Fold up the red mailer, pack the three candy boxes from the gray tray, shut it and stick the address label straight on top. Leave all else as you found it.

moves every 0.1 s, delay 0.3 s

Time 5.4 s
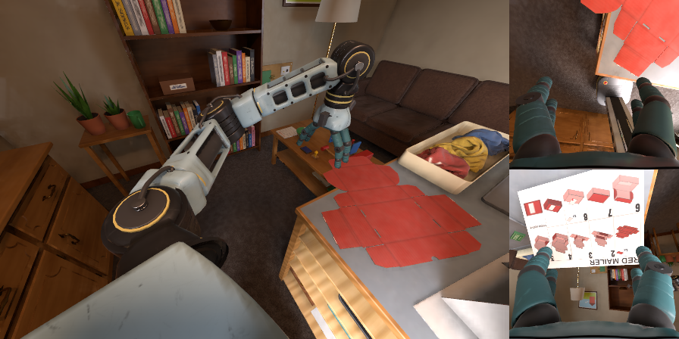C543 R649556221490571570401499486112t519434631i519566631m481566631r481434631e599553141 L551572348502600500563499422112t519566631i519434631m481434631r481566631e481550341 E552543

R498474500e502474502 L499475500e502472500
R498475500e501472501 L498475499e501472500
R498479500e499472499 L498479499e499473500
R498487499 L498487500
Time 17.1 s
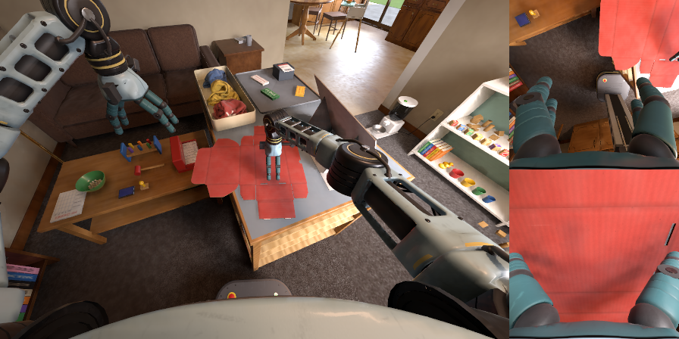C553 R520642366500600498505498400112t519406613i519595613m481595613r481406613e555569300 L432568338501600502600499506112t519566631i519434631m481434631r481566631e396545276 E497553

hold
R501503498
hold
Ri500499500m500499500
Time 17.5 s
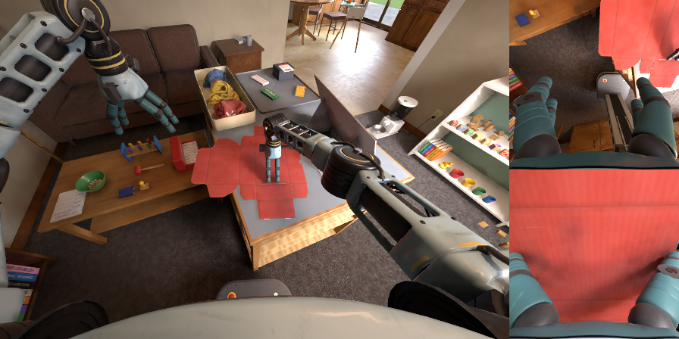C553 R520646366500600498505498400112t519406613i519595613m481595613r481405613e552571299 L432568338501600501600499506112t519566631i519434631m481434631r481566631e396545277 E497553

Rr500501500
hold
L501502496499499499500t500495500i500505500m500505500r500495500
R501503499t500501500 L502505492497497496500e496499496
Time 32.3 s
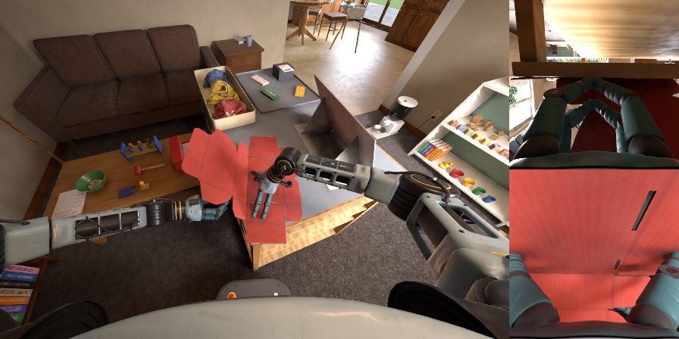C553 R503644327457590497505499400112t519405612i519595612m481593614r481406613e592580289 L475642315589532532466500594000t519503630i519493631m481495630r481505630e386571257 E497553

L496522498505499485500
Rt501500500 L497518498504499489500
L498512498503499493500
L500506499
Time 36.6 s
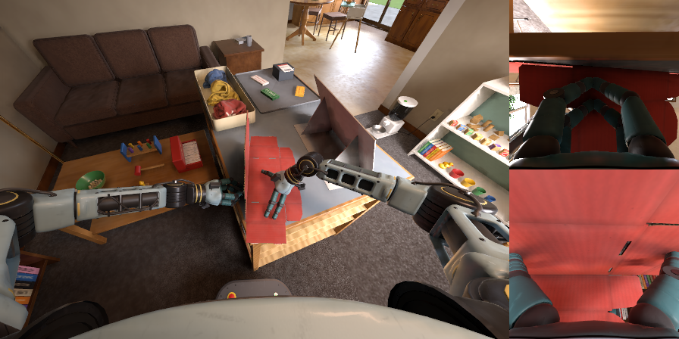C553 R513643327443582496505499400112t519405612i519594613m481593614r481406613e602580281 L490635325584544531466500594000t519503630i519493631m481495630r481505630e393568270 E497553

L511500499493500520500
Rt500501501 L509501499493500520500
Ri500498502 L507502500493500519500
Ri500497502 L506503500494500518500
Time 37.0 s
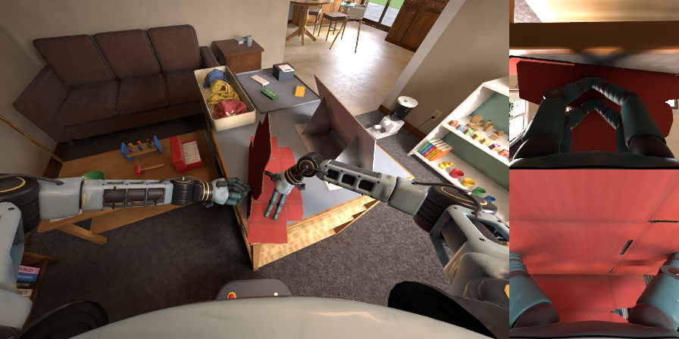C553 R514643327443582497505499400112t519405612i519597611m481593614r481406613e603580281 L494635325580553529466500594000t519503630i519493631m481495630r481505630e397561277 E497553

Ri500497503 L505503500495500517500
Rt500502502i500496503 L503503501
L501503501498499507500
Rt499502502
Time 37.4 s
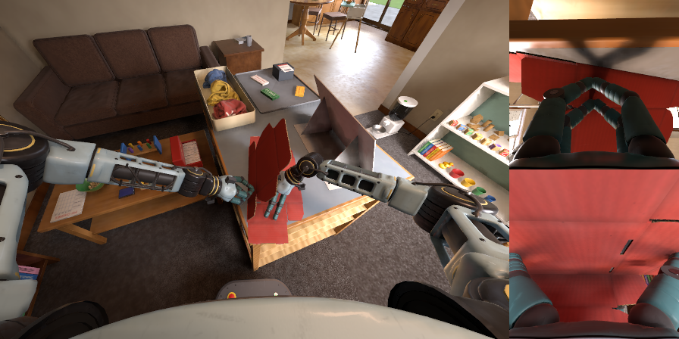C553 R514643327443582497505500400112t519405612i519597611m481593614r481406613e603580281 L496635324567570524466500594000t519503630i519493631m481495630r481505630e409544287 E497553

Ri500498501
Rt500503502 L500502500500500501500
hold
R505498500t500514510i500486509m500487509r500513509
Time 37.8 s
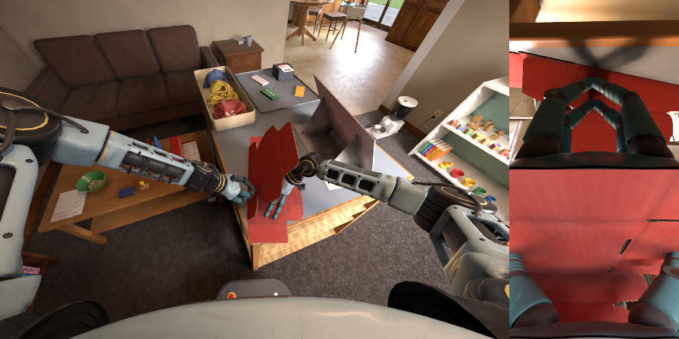C553 R513643327443582496505499400112t519405612i519594613m481593614r481406613e602580282 L496636325560577522465500594000t519503630i519493631m481495630r481505630e417536291 E497553

R515490499t500514509
R519486495t501513508i500487508m500487508r500513508
R514489487t501511507i500488508m500489506r500511507
R506494474t500512508i500489507m500491506r500510507
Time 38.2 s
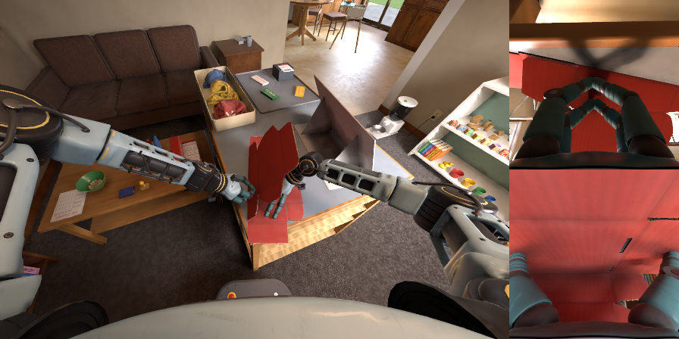C553 R514642327443582496505499400112t518409616i519591615m481592615r481408615e603580281 L496636325559577522465499594000t519503630i519493631m481495630r481505630e418536291 E497553

R501497461t500512507i500487508m500487508r500513508
R499498453t500513505i500487506m500488507r500514507
R499498449t500513502i500488503m500487504r500514504
R499497448499499499500t500512501i500489502m500488502r500513502
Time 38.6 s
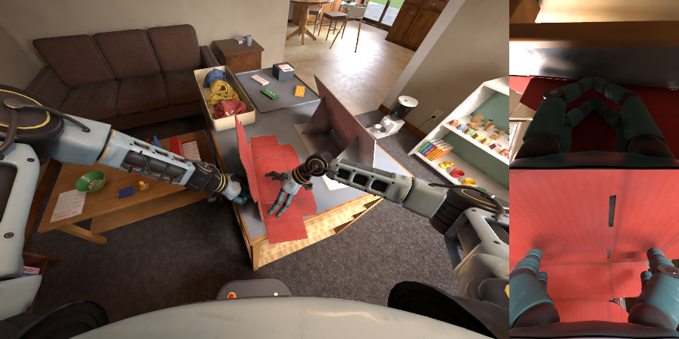C553 R518639324443582497505500400112t519426626i519576625m481576625r481423625e608577277 L496636324559578522465499594000t519503630i519493631m481495630r481505630e418536290 E497553

R499496448499499497500t500511499i500487500m500487500r500513500
R499492450500499495500t500511500i500488500m500489500r500511500
R499488451500500493500t500511500i500489500m500489500r500511500
R500482452500500491500t500512500i500489500m500489500r500511500
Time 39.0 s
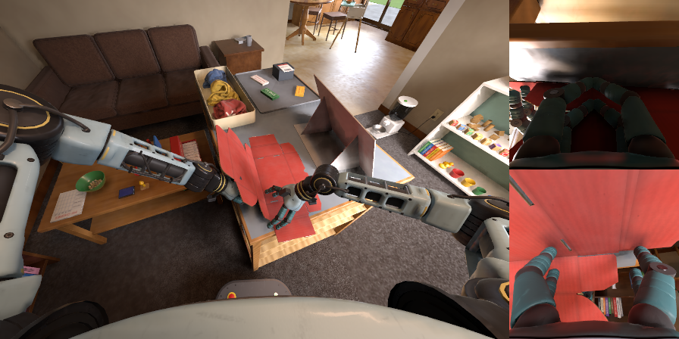C553 R519638308443582497505500400102t519442631i519561631m481562631r481439631e614575271 L496636324559578522465499594000t519503630i519493631m481495630r481505630e418536291 E497553

R500478453500500490500t500512500i500488500m500489500r500511500
R500479460500500491500t500510500i500489500m500489500r500511500
R500486473499499493500t500505500i500490500m500489500r500511500
Rt500503500i500495500m500496500r500505500
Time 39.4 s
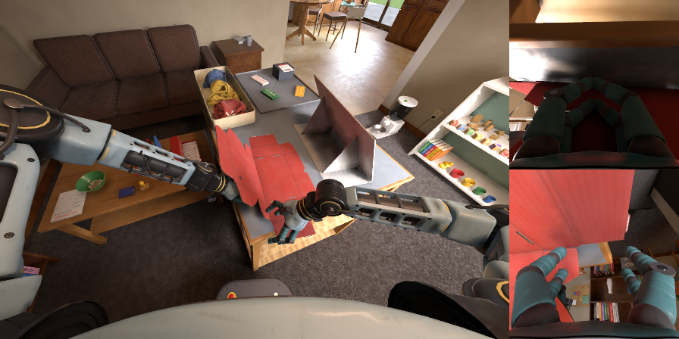C553 R519634292449586497505500400075t519456631i519548631m481548631r481452631e618573267 L496636324559578522465499594000t519503630i519493631m481495630r481505630e418536291 E497553

Ri500496500m500495500r500505500
Rt500506499i500493499m500493499r500507499
R500500499500500500500t500514497i500479496m500479496r500521496
Rt500499500i500499500m500499500r500500499
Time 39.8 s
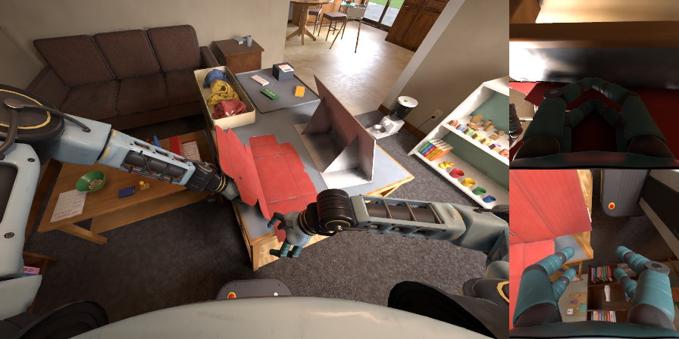C553 R519628282457590497505499400054t519465631i519536631m481537631r481464631e618573267 L496636325559578522465499594000t519503630i519493631m481495630r481505630e418536291 E497553

Ri500505501r500495501
R499501499
hold
R501501500t500505500i500495500m500495500r500505500
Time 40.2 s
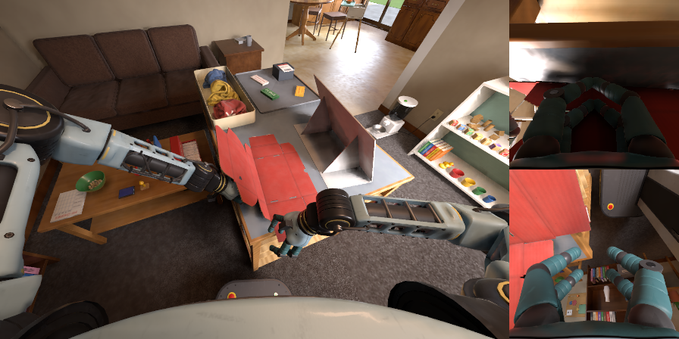C553 R519628281457590496505499400033t519474630i519524630m481525630r481476630e618573267 L496636325559578522465499594000t519503630i519493631m481495630r481505630e418536291 E497553

R509501506501503501500t500505500i500495500m500495500r500505500
R520501514501505503500t500505500i500494500m500495500r500505500
R533501525502510506500t500505500i500494500m500495500r500505500
R543502534502513508500t500505500i500494500m500495500r500506500
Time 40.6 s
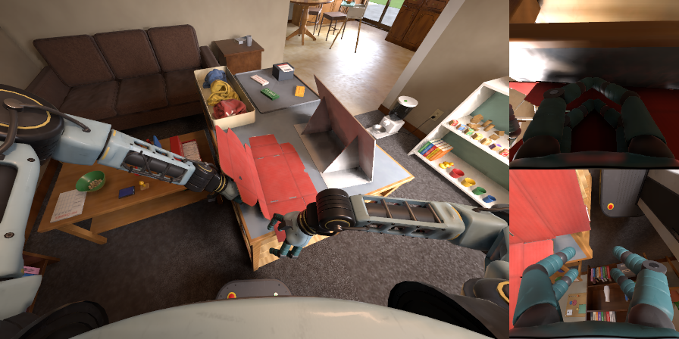C553 R519628281457590496505499400048t519468631i519532631m481532631r481468631e618573267 L496636325559578522465499594000t519503630i519493631m481495630r481505630e418536291 E497553

R546502539503515509500t500505500i500494500m500495500r500506500
R545501541503516509500t500505500i500494500m500495500r500506500
R540501541504516509500t500505500i500494500m500495500r500506500
R536501540504516509500t500505500i500494500m500495500r500506500
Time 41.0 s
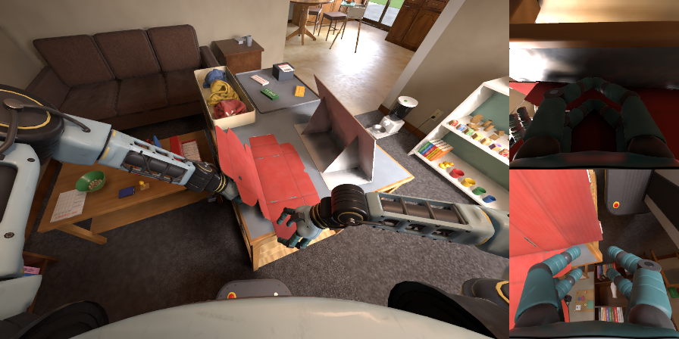C553 R528628289452588502497500400034t519475631i519525631m481526631r481475631e624566259 L496636325559578522465499594000t519503630i519493631m481495630r481505630e418536291 E497553

R531502539503516509500t500505500i500494500m500495500r500506500
R527502537503516510500t500505500i500494500m500495500r500506500
R522502536503516510500t500505500i500494500m500495500r500506500
R518502534504516509500t500505500i500494500m500495500r500506500
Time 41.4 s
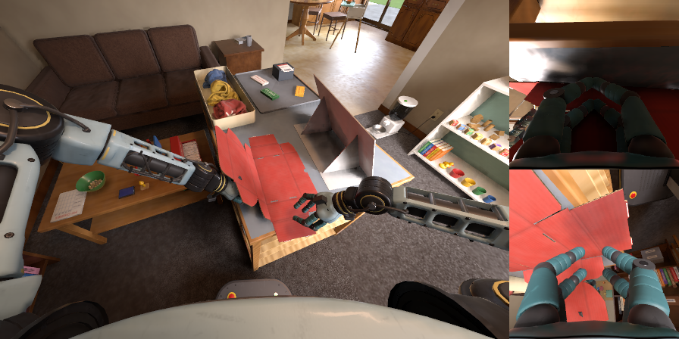C553 R542628303444582514479502402021t519481631i519518631m481520631r481482631e628557250 L496636325559578522465499594000t519503630i519493631m481495630r481505630e418536291 E497553

R513501533504516509500t500505500i500494500m500495500r500506500
R508503531503515509500t500505500i500494500m500495500r500506500
R503510530502512507500t500505500i500495500m500495500r500506500
R499518529t500505500m500495500
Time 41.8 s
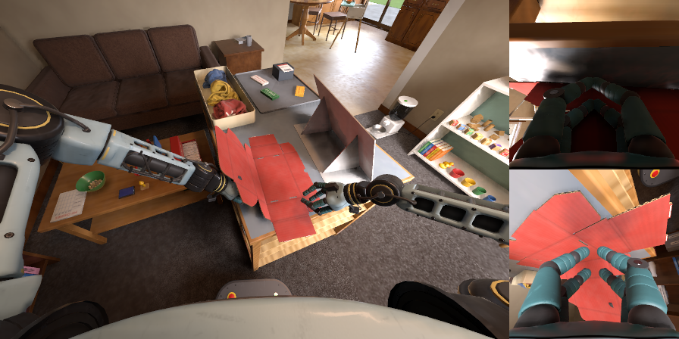C553 R549629316439575526461501408008t519487631i519511631m481514631r481488631e629556249 L496636325559578522465499594000t519503630i519493631m481495630r481505630e418536291 E497553

R496523526t500505500m500495500e491519521
R494523520t500503499i500494498m500495498r500505498
R495519512t500511494i500482491m500483492r500517491
R497515504t500516491i500474485m500476486r500525485
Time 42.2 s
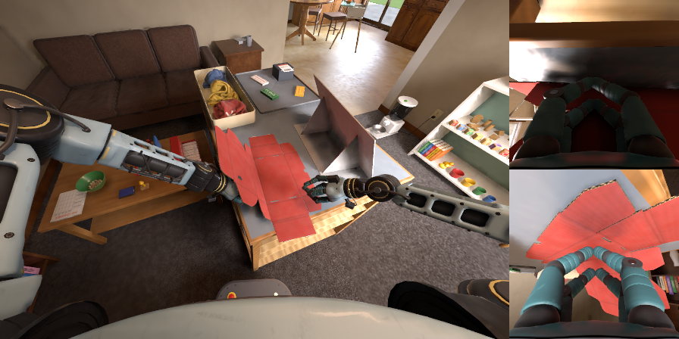C553 R551631327437568537449499414000t519492631i519506632m481509631r481495632e628560252 L496636325559578522465499594000t519503630i519493631m481495630r481505630e418536291 E497553

R499510500t500524484i500464472m500465474r500535473 L499500499
R499507499
hold
R500506499t500523486i500465473m500466475
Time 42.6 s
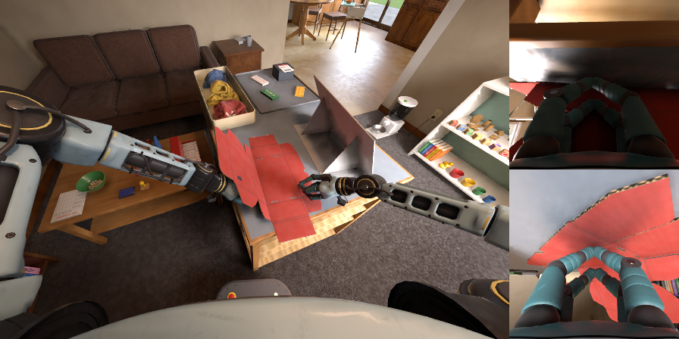C553 R550638332437568537448499415000t519495631i519505632m481507631r481496631e625565257 L496636324559578522465499594000t519503630i519493631m481495630r481505630e418536291 E497553

hold
hold
hold
hold
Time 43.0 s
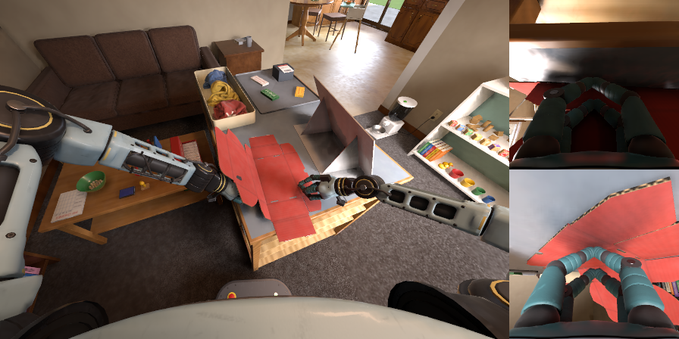C553 R550638333437568538448499415000t519495630i519504631m481506631r481497631e625566258 L496636325559578522465499594000t519503630i519493631m481495630r481505630e418537291 E497553

hold
Le497500498
hold
Le494503498
Le493504498
Le489508497
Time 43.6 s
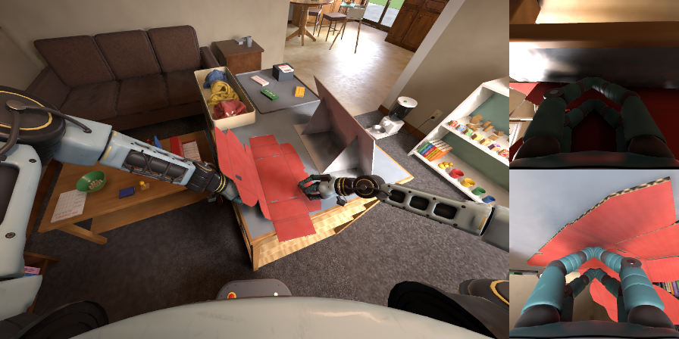C553 R550638333437568538448499415000t519495630i519504631m481506631r481497631e625565258 L496636325559578522465499594000t519503630i519493631m481495630r481505630e418536291 E497553

Le483516494
L501501499e475527490
Re500503499 Le470539486
Le469547482
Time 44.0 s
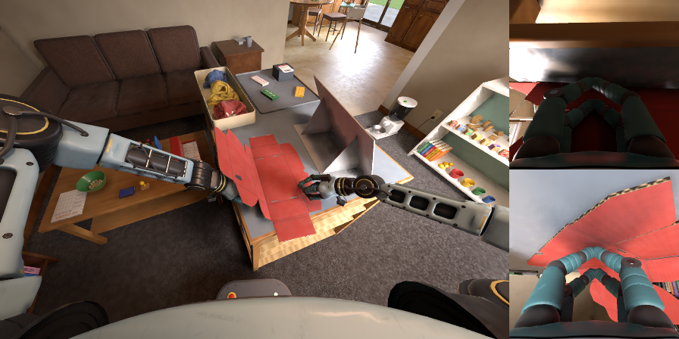C553 R550638333437568538448499415000t519495630i519504631m481506631r481497631e625566258 L496636325559578522465499594000t519503630i519493631m481495630r481505630e416539291 E497553

Re499498502 L501501499501500498500e473545481
L504502496502500495500
L508501494503500493500
L513498492
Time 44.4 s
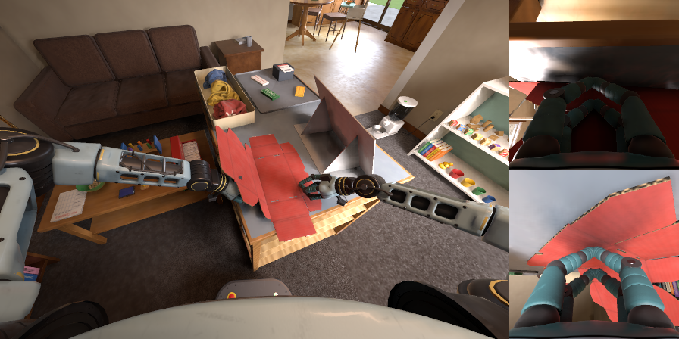C553 R550638333437568538448499415000t519495630i519504631m481506631r481497631e625566257 L497636325559578522466499594000t519503630i519493631m481495630r481505630e407550287 E497553

L516496492
L519495494
L519496497
L520497500
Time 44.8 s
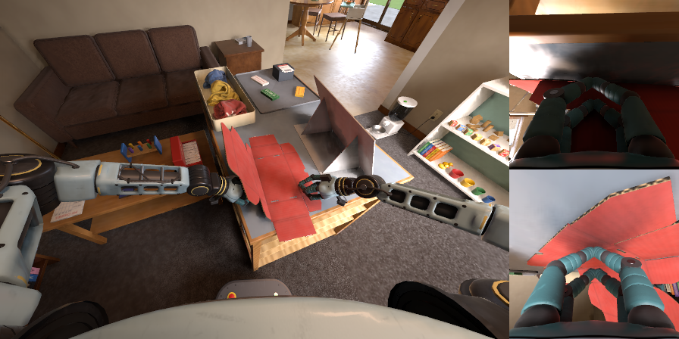C553 R550638333437568538448499415000t519495630i519504631m481506631r481497631e625565258 L500636323563574524466499594000t519503630i519493631m481495630r481505630e403559283 E497553

L519499501
L519501502
L518503503
L518505503
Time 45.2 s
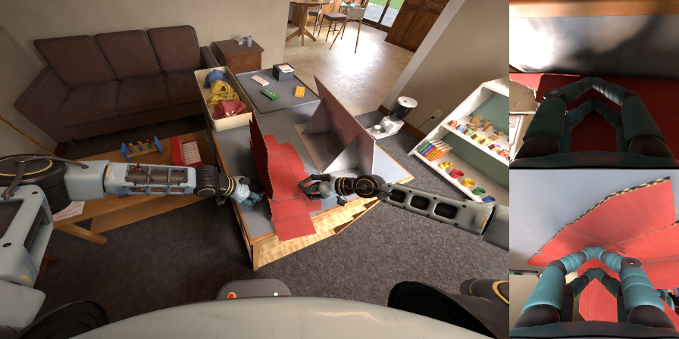C553 R550638333437568538448499415000t519495630i519504631m481506631r481497631e625565258 L506634322564573524465499594000t519503630i519493631m481495630r481505630e405561284 E497553

L516506503500500501500
R500506499500500500500 L514506503499500503500
L512505503497500508500
L511505503495500513500
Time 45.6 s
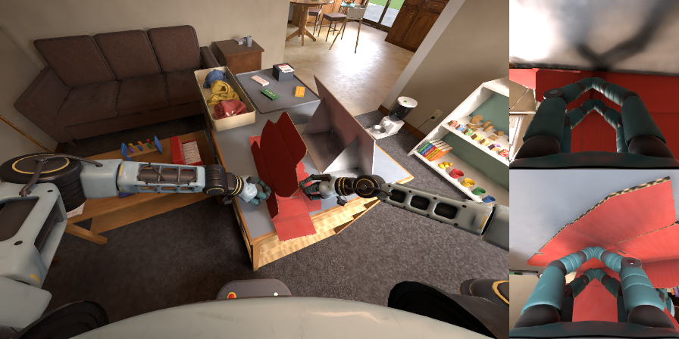C553 R550638333437568538448499415000t519495630i519504631m481506631r481497631e625565258 L511635323564573524466499594000t519503630i519493631m481495630r481505630e410563287 E497553

L510504502495500516500
L508504501495500517500
L506504501495500516500
L505504501495500513500
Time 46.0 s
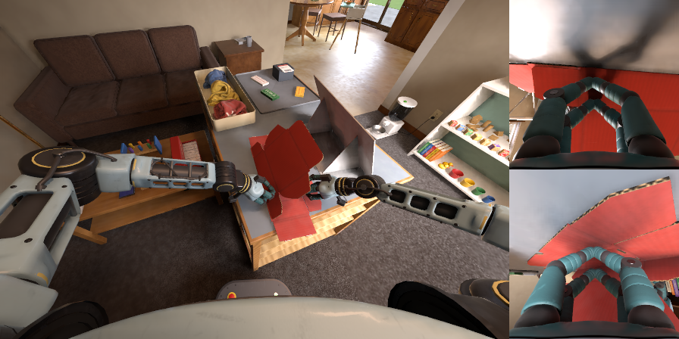C553 R550638333437568538448500415000t519495630i519504631m481506631r481497631e625565258 L515636324557580521466500594000t519503630i519493631m481495630r481505630e416562290 E497553

L505505501496500510500
hold
hold
hold
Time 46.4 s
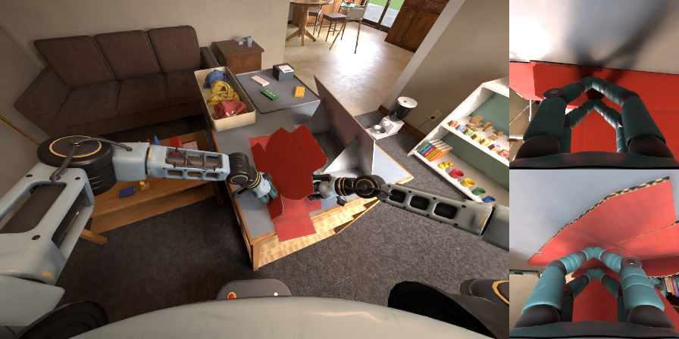C553 R550638333437568538448500415000t519495630i519504631m481506631r481497631e625565258 L516636325543589516466499594000t519503630i519493631m481496630r481505630e425559294 E497553

hold
hold
hold
hold
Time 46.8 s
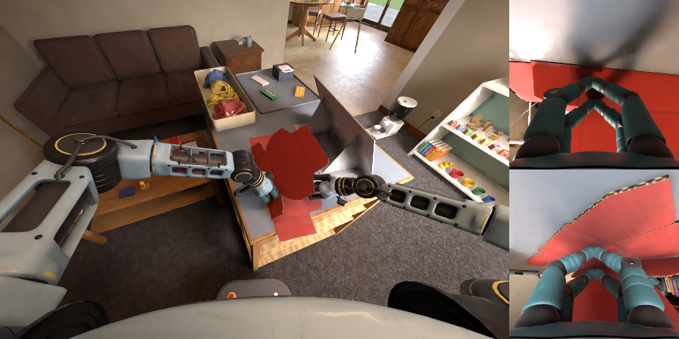C553 R550638333437568538448500415000t519495630i519504631m481506631r481497631e625565258 L516636325541590515466499594000t519503630i519493631m481496630r481505630e427558295 E497553

hold
hold
hold
hold
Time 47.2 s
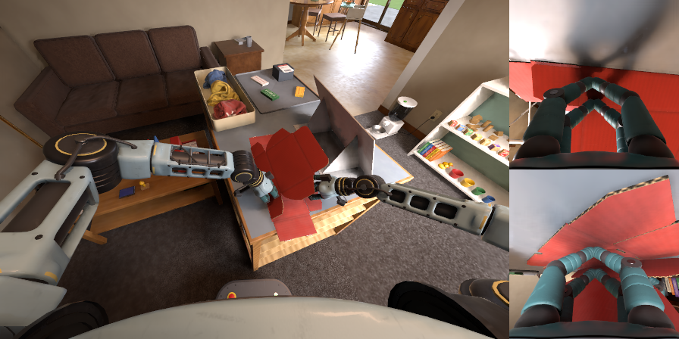C553 R550638333437568538448500415000t519495630i519504631m481506631r481497631e625565258 L517636325541590515466499594000t519503630i519493631m481496630r481505630e427558295 E497553

hold
hold
hold
L498501499500500499500
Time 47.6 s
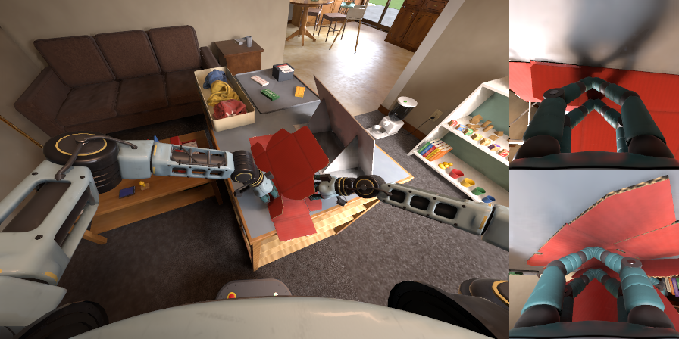C553 R550638333437568538448500415000t519495630i519504631m481506631r481497631e625565258 L517636325541590515466499594000t519503630i519493631m481496630r481505630e427558295 E497553

L495497498501500498500
L491494497502500496500
L486493497502500495500
L482494496502500495500
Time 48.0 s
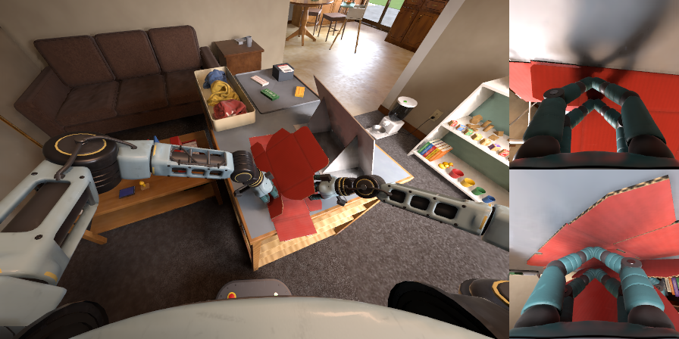C553 R550638333437568538448500415000t519495630i519504631m481506631r481497631e625565258 L516636325541590516466499594000t519503630i519493631m481496630r481505630e427558295 E497553

L480496496502500494500
L479499495502500494500
L478501495501501494500
L478504495501501496500
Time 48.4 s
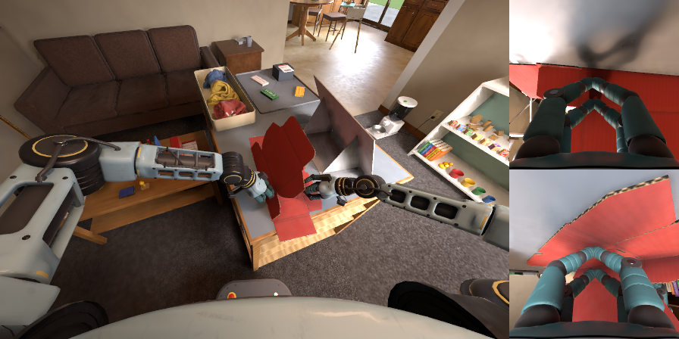C553 R550638333437568538448499415000t519495630i519504631m481506631r481497631e625565258 L512634323546587518466499594000t519503630i519493631m481496630r481505630e420557293 E497553

L477505495501500497500
L477503495
L475499495500500499500
L475494495
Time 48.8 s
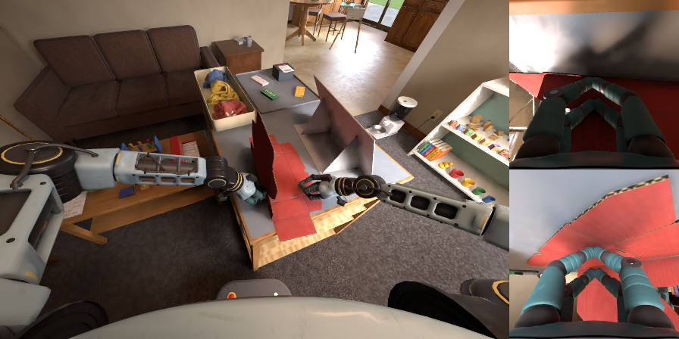C553 R550638333437568538448499415000t519495630i519504631m481506631r481497631e625565258 L505633322551584519466499594000t519503630i519493631m481495630r481505630e411558289 E497553

L476492494e480487487
L483494496
hold
hold
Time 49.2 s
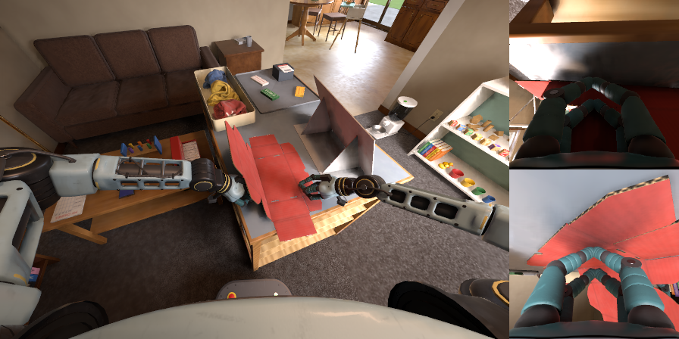C553 R550638333437568538448499415000t519495630i519504631m481506631r481497631e625565258 L497632320553583520466499594000t519503630i519493631m481495630r481505630e404557284 E497553

hold
R500505498 L495496498499496500500t500479486i500533476m500531477r500468476
R500503498 L488490495497492500500t500490493i500522486m500519487r500480486
R500501497 L478481493495487500500t500513500i500495498m500493499r500507498
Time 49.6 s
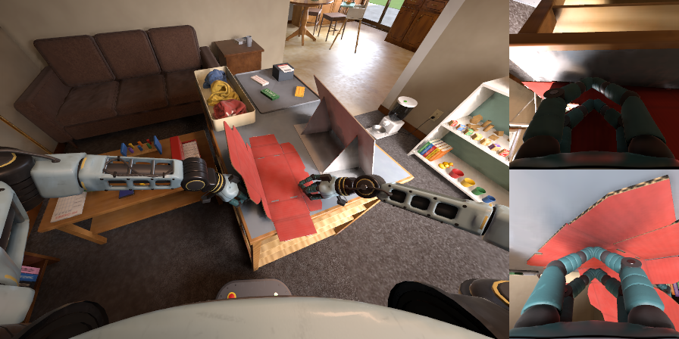C553 R550638333437568538448499415000t519495630i519504631m481506631r481497631e625565258 L493631319553583520466499594000t519503630i519493631m481495630r481505630e400554282 E497553

R501498496 L472475490492483500500t500528501i500475500m500473501r500527501
R501496495 L468472489491480500500i500472502m500472502r500528502
R502493495 L467470489491478499500t500520501
R502492496 L469471490491478499500i500489500m500489500r500511500
